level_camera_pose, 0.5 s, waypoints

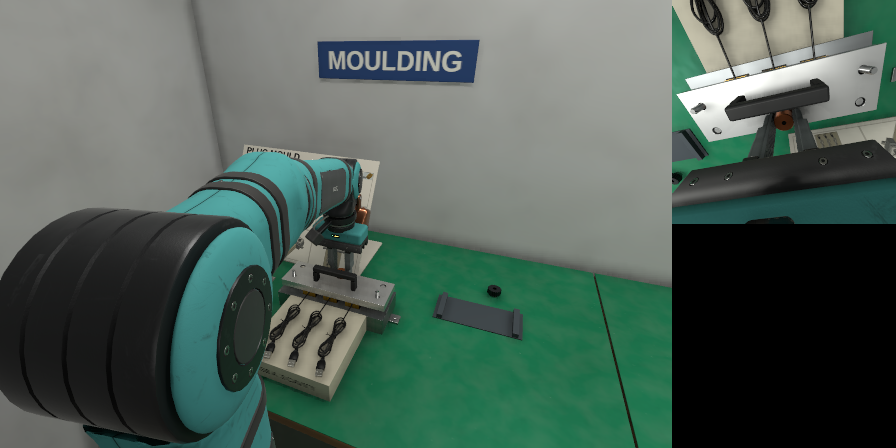R -4 504 691, 0 100 0, -91 0 41, 25. Base. Camera 1382, -2 48 88, 100 3 0
R499626423500600500409500541025 B500500500

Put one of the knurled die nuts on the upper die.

R499625423500600500409500541040
